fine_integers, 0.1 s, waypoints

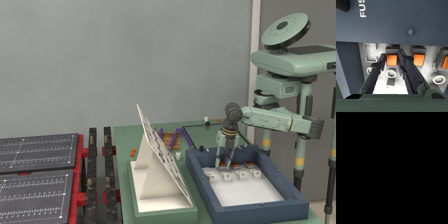R 622 223 863, 13 -13 -98, -96 24 -15, 30. Base. Camera 1518 1678 1675, -38 -87 -32, -91 41 -2
62160,22288,86256,-19097,24525,-2790,2953,0,0,0

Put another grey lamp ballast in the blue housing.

62139,22556,86299,-19139,24576,-2458,1,-17,-6,-8
